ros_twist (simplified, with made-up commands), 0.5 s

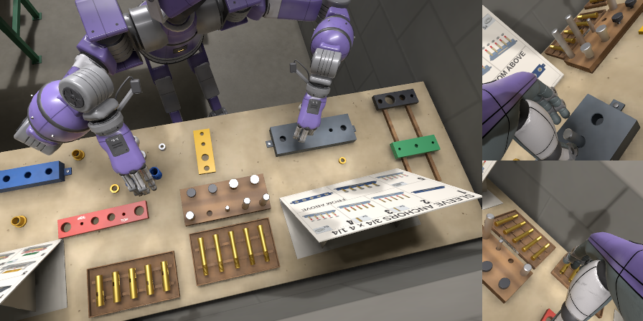R 480 -227 249, 0 0 -100, 100 0 0, 96, tips 15 -12 123, 21 106 124, 4 106 125, -13 107 122. L 492 237 85, 3 0 -100, -82 57 -3, 36, tips 15 -22 124, 23 -72 125, 7 -72 125, -10 -40 66. Base. Camera 748 -120 920, -27 16 -95, 41 91 4

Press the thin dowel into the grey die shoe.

right_twist: {linear: {x: 0.000, y: 0.000, z: 0.000}, angular: {x: 0.00, y: 0.00, z: 0.00}}
right_gripper: {position: 0.096}
right_thumb: {thumb_x: 0.000, thumb_y: 0.000, thumb_z: 0.000}
right_index: {index_x: 0.000, index_y: 0.000, index_z: 0.000}
right_middle: {middle_x: 0.000, middle_y: 0.000, middle_z: 0.000}
right_ring: {ring_x: 0.000, ring_y: 0.000, ring_z: 0.000}
left_twist: {linear: {x: 0.045, y: -0.134, z: 0.069}, angular: {x: -0.01, y: 0.04, z: 0.00}}
left_gripper: {position: 0.036}
left_thumb: {thumb_x: 0.000, thumb_y: 0.000, thumb_z: 0.000}
left_index: {index_x: 0.000, index_y: 0.000, index_z: 0.000}
left_middle: {middle_x: 0.000, middle_y: 0.000, middle_z: 0.000}
left_ring: {ring_x: 0.000, ring_y: 0.000, ring_z: 0.000}
cmd_vel: {linear: {x: 0.000, y: 0.000}, angular: {z: 0.000}}
